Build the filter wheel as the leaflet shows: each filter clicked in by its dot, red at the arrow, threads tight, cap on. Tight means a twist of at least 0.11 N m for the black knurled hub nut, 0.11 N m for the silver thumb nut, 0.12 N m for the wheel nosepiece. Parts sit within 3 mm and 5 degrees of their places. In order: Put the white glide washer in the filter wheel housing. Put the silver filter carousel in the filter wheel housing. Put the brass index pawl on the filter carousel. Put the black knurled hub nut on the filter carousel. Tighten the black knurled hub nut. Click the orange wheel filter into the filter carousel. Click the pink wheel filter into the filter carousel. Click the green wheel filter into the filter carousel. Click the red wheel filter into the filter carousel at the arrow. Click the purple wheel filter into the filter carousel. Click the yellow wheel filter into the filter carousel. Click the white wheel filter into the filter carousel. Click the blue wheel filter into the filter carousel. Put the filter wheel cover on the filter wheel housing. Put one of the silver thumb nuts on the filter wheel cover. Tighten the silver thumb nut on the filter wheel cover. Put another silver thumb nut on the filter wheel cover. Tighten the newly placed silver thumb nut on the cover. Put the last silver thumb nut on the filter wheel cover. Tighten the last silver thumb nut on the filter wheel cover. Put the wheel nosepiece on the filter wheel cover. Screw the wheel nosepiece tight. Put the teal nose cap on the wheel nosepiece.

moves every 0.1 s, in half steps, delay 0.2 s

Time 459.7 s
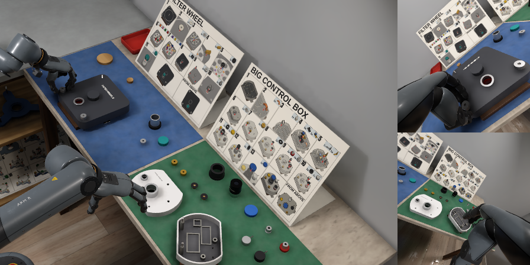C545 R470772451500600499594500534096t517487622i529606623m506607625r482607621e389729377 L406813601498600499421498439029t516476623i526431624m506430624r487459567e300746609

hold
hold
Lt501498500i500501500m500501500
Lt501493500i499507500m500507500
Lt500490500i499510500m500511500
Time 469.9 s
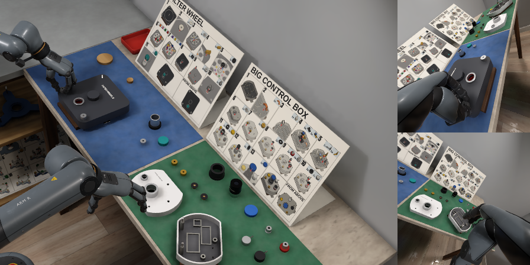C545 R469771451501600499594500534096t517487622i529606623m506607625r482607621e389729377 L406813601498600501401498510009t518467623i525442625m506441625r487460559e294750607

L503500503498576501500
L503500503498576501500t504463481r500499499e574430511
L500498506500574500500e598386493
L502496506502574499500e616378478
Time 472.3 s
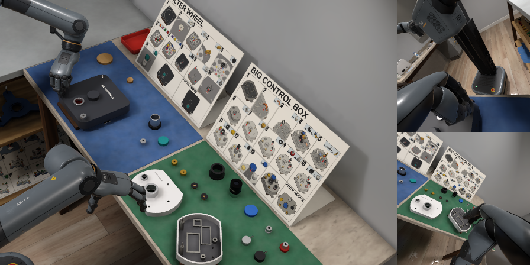C545 R469771452501600499594500534096t517487622i529606623m506607625r482607621e389730377 L406813602501600501532499595008t518466623i525441625m506440624r486457556e344725604

L506500498501518498500
L506500498501518498500
L508500498500518500500
L508500498500520500500
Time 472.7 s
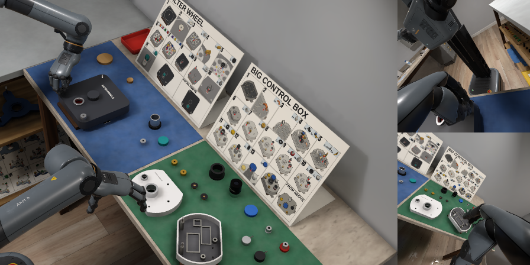C545 R469771452501600499594500534096t517487622i529606623m506607625r482607621e389730377 L406813603501600501544499590008t518466623i525441625m506440624r486457556e347725603

L508500498502520499500
L508500498502518499500
L506498498500518500500
L506498498500518500500
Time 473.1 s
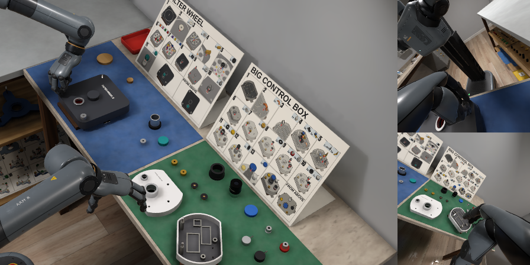C545 R469771452501600499594500534096t517487622i529606623m506607625r482607621e389730377 L407813603501600501556499583008t518466623i525441625m506440624r486457556e349725602

L505500496502518499500
L505498496501518498500
L505500496499518498500
L507500496500518500500
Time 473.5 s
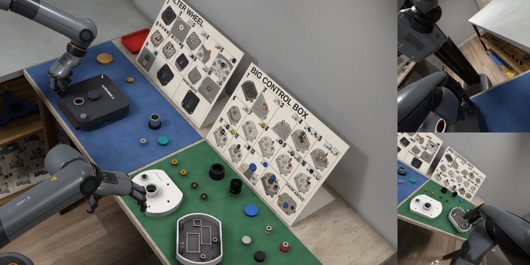C545 R469771452501600499594500534096t517487622i529606623m506607625r482607621e389730377 L407813603501600501566499575008t518466623i525441625m506440624r486457556e351725601

L507498496500518500500
L507500496502518499500
L505500496502518499500t502465482i498521490
L505500496499518498500
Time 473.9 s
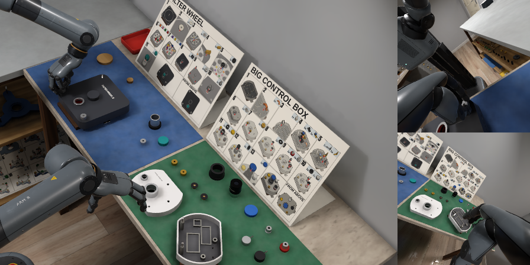C545 R469771452501600499594500534096t517487622i529606623m506607625r482607621e389730377 L407813603501600500576499566008t518465623i525441625m506440624r486457556e353725600

L505500496499520498500e502504501
L505500496500520500500e503506503
L505500496500518500500e504504501
L505500496502518499500e504502499
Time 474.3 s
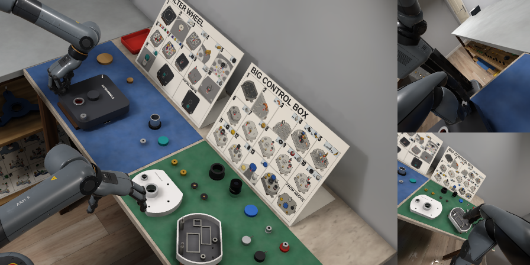C545 R469771452501600499594500534096t517487622i529606623m506607625r482607621e389730377 L407813603501600500584499554008t517466623i524442624m506440625r486457556e354725600

L505498495502518499500
L505498495499518498500
L505498495499518498500
L503498495502518499500
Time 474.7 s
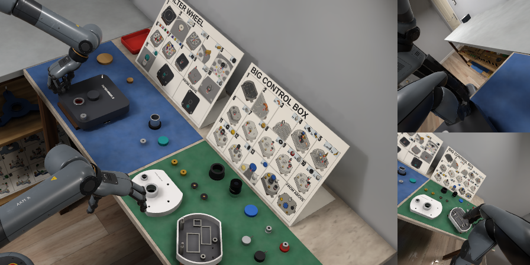C545 R469771452501600499594500534096t517487622i529606623m506607625r482607621e389729377 L407813603501600500590499543008t516466623i524442624m506440625r486457556e354726600

L503498495502520499500
L503498495500520500500
L502498493500518500500
L502498493500518500500e499502502
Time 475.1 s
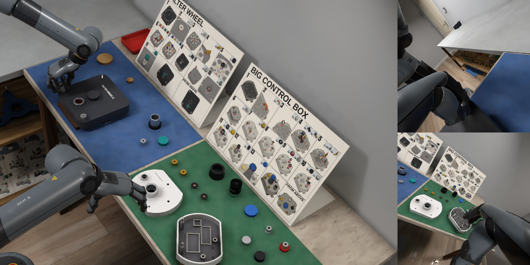C545 R470772452501600499594500534096t517487622i529606623m506607625r482607621e389729377 L407813603502600500595499530008t516466623i524442624m506440625r486457556e354725600

L502498493500518500500e497504503
L502498493500518500500
L502498493500520500500
L501498496499520498500
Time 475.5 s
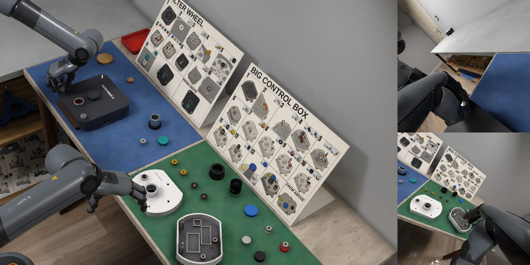C545 R470772452500600499594500534096t517487622i529606623m506607625r482607621e389729377 L407813602501600500598499518008t516466623i524442624m506440625r486457556e355726600

L503498495499518498500
L503500495500518500500
L503500495502520499500
L503500495502516499500
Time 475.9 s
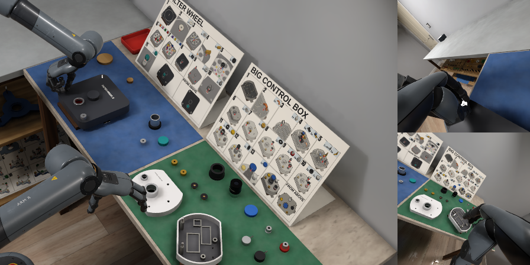C545 R470771452501600499594500534096t517487622i529606623m506607625r482607621e389729377 L407813602501600499600499505008t516466623i524442624m506440625r486457556e354725600

hold
hold
Lt504465483i498520491m500521489
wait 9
L500500500500500500500
hold
hold
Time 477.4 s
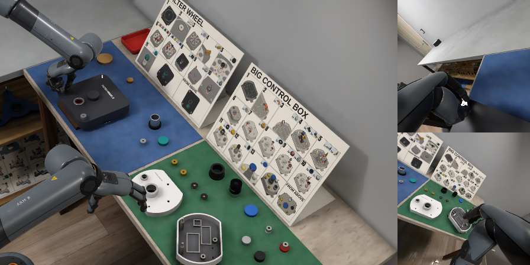C545 R470772452501600499594500534096t517487622i529606623m506607625r482607621e389729377 L407813602501600499600499496008t517466623i524442624m506440625r486457556e354725600

hold
Lt503468486i499518492m500519490
Lt501485495i499508497m500509496
Lt500500499i500499500m500500501
Lt500501500m500499500
L502500499t500501500i500499500m500498500
Lt500501500i500499500m500498499
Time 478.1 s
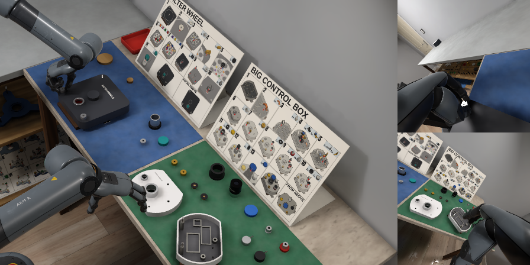C545 R470772452501600499594500534096t517487622i529606623m506607625r482607621e389729377 L407813602501600499600499496011t517467623i525441625m506439625r486457556e354725600

Lt500503500i500497500m500497500
Lt500509500i501490499m500492499r500502504
Lt500507500i501489499m500491499r500503506
Li501494500m500496500r500502507
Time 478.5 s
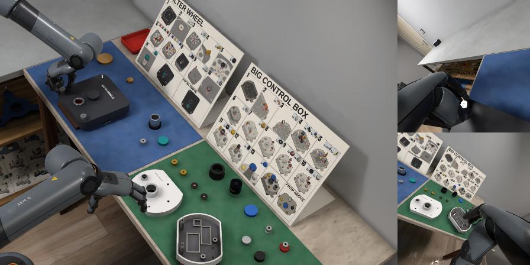C545 R470772452501600499594500534096t517487622i529606623m506607625r482607621e389729377 L408813602501600499600499496018t517471623i525437625m506435625r486457556e354725600

Lt500501500r500500506
L499500498500492500500i500501500m500502500r500500504
L499500496500478500500i500501500
L499500496500462500500m500501500r500500501
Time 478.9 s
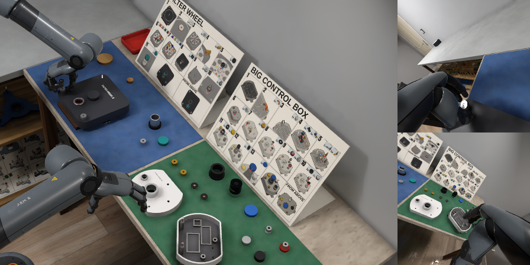C545 R470772452501600499594500534096t517487622i529606623m506607625r482607621e389729377 L407813602501600500600499497031t517476623i526429624m506429625r487459565e354725600

L500500500499446498500r500500501
L500500500500428500500
L498500501498416501500
L498500501498410501500
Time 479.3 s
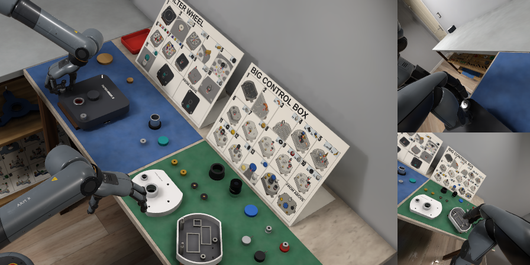C545 R470772451500600499594500534096t517487622i529606623m506607625r482607621e389729377 L408813602502600500595498530030t517476623i526430624m506430625r487460566e354726600

L498500501500410500500
L498500501500408500500
L498498501499408498500
L498498501499410498500
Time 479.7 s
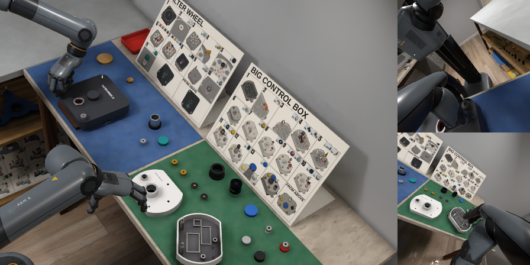C545 R470772452500600499594500534096t517487622i529606623m506607625r482607621e389729377 L407814602501600501556498583030t517476623i526430624m506430625r487460567e349727603

L500498500499410498500
L500498500500408500500
L498498501500410500500
L496500499499408498500
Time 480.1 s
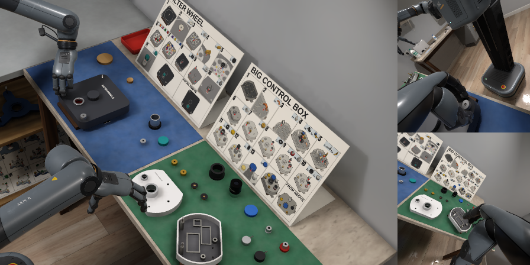C545 R470772452500600499594500534096t517487622i529606623m506607625r482607621e389729377 L407813602500600502490498600030t517476623i526430624m506430625r487460567e335727607

L496500499499410498500
L499500496499418498500e399568503
L501500498501430498500e420564497
L503498497501448498500e445550495
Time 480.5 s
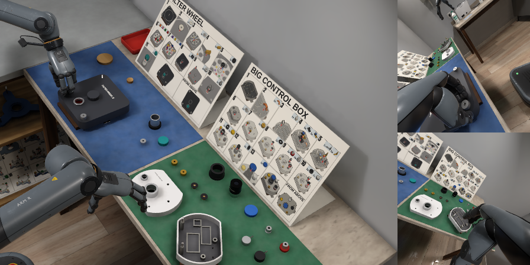C545 R470772452500600499594500534096t517487622i529606623m506607625r482607621e389729377 L406813602498600501430498571030t517476623i526430624m506430625r487460567e312734609

L501498498499464498500e465532495
L501498498500480500500e482516497
hold
hold
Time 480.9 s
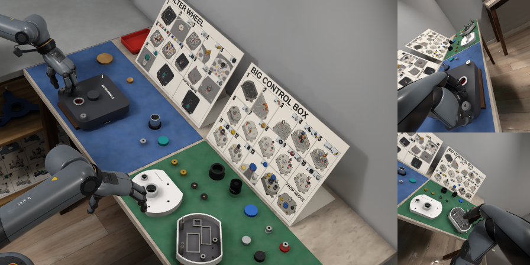C545 R470771452500600499594500534096t517487622i529606623m506607625r482607621e389729377 L406813601499600500409499542030t517476623i526430624m506430625r487460567e300745609

L501500502
Lm500501500
L500500500t500496500i500504500m500505500
hold
Lt500496500i500504500m500505500
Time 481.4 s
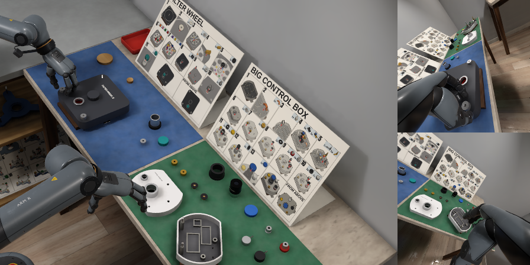C545 R470772452501600499594500534096t517487622i529606623m506607625r482607621e389730377 L406813602499600501409498541030t517476623i526430624m506431625r487460567e299746608

Lt500497500i500504500m500505500
Lt500497500i500504500m500505500
Lt500497500i500504500m500505500
Lt500502500i500504500m500505500
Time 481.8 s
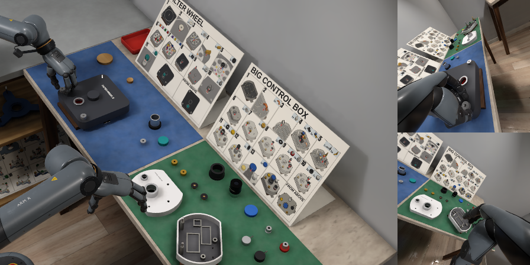C545 R470772452501600499594500534096t517487622i529606623m506607625r482607621e389730377 L406813601499600501409498541020t517472623i525435624m506437625r487460567e299745608

Li500505500m500501500
Li500505500
Lt500498500i500501500m500502499
Lt501482495i499507497m500510496r500500498
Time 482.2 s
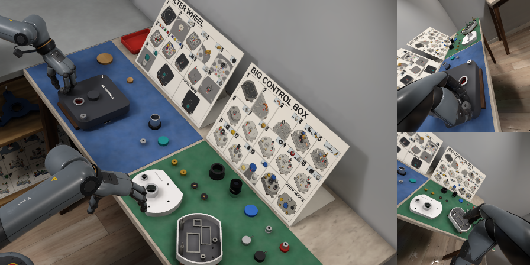C545 R470772452500600499594500534096t517487622i529606623m506607625r482607621e389730377 L406813601499600501409498541016t517473623i525440625m506441625r487460567e300745608

Lt503473491i499512495m500514494r500500497
Li499512495r500500497
Lt503473490i499513495m500514493r500500497
Lt503473489i499514494r500500497
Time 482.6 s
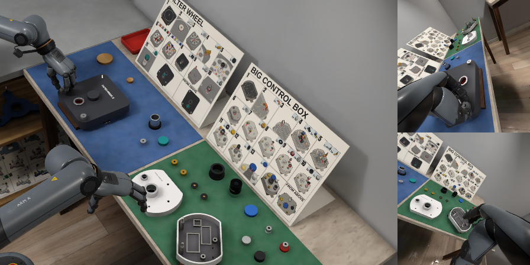C545 R470772452500600499594500534096t517487622i529606623m506607625r482607621e389730377 L406813601499600501409498541011t517470623i525442624m506443625r487460564e300745608

L500500500500502500500t503472489m500514492r500500497
L500500500500508500500t503471488m500515492r500500497
L500498500500512500500i499515494
L498498501500512500500t504470488r500499497
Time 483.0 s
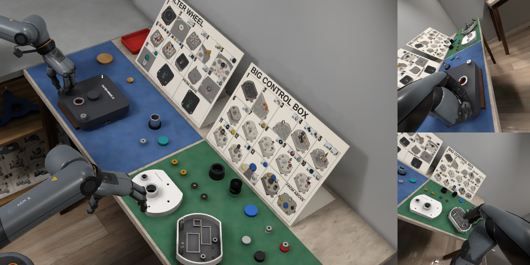C545 R470772452501600499594500534096t517487622i529606623m506607625r482607621e389730377 L406813601499600501409499542010t517469623i525442624m506443624r487460561e300745608

L498498501500512500500t504470487
L498500501500512500500
L498500501500510500500i499517493m500516491r500499499
L498500501500510500500t503470487
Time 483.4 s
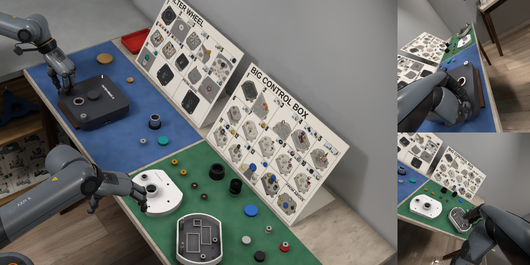C545 R470772452500600499594500534096t517487622i529606623m506607625r482607621e389730377 L406813602499600501414499551010t517469623i525441624m506443624r487459557e301745609

L500500500500512500500t503469486i499518492m500517491r500499499
L500500500500512500500t503466484i498520491m500518490
L500498500500512500500t503465483
L500498500500512500500
